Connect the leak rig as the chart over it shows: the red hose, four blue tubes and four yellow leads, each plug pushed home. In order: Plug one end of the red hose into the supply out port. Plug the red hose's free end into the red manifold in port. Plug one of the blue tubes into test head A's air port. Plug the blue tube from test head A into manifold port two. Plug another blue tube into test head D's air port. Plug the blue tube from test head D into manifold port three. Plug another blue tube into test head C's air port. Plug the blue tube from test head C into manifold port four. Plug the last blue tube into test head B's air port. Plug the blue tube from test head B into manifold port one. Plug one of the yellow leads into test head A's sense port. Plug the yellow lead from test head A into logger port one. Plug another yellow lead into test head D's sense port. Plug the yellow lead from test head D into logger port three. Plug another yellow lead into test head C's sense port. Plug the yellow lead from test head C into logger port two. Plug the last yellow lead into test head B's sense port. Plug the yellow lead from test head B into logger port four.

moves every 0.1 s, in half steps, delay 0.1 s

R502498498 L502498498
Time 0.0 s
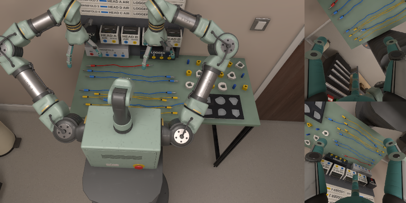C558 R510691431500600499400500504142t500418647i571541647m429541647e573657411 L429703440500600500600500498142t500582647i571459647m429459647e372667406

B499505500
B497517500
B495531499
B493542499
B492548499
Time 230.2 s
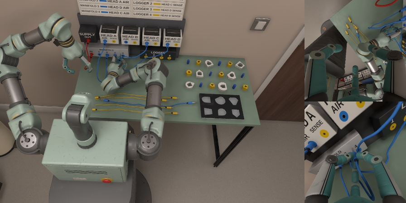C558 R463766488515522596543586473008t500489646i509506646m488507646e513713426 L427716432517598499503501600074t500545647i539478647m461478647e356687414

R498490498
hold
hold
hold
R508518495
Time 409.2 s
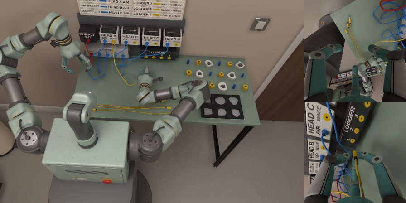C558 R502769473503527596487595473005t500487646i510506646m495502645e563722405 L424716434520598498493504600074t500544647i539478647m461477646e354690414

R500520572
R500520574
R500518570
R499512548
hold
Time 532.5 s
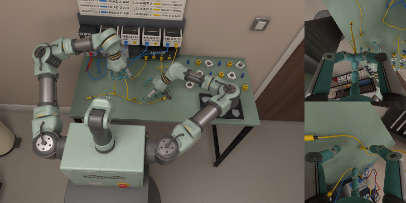C558 R509773436446584498416446500081t500451646i542524647m458524647e591709389 L474726425513599499494502600000t500507634i507495635m495497633e400688420

R530510483491506509500t500504500i495497499m505497499 L533490485502512520500
R515520474t500502500i498499500m502499500 L521494488501508514500
R503526470t500501500i498499500m502499500
R498520476t500507499i493496499m507496499 L500496496502502502500
Rt500503500i497498500m503498500
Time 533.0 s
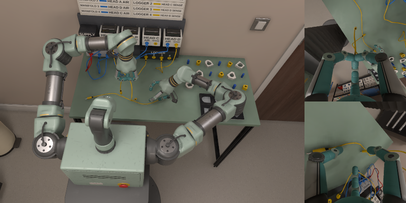C558 R515775433441581496419441507068t500458647i536521647m464521647e596712384 L480725423500600499502501600000t500507634i507495635m495497633e412681418

R498500496500500500500t500503499i496498499m504498499
R498498498t500500501i501500500m499501500
hold
hold
hold
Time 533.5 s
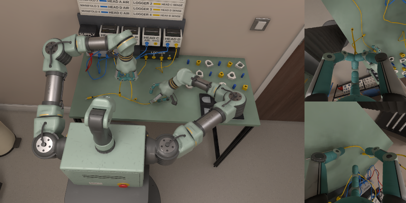C558 R515777431441581495419441507058t500462647i532518646m468518646e596713383 L480725423500600500502500600000t500507634i507495635m495497633e412681418

hold
hold
hold
hold
hold
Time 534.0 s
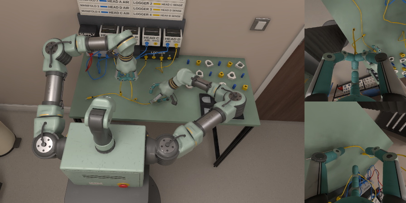C558 R515777431441581495419441507059t500462647i532518646m468519646e596713383 L480724423500600500502500600000t500507634i507495635m495497633e412681418

hold
hold
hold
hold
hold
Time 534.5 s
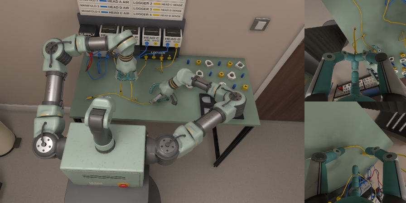C558 R515777431441581495419441507059t500462647i532518646m468519646e596713383 L480725423500600500502500600000t500507634i507495635m495497633e412681418

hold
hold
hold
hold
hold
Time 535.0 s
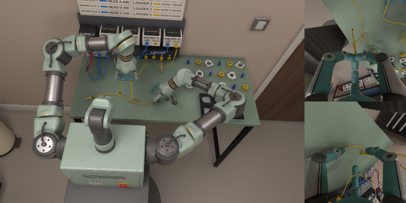C558 R515777431441581495419441507059t500462647i532518646m468519646e596713383 L480725423500600500502500600000t500507634i507495635m495497633e412681418

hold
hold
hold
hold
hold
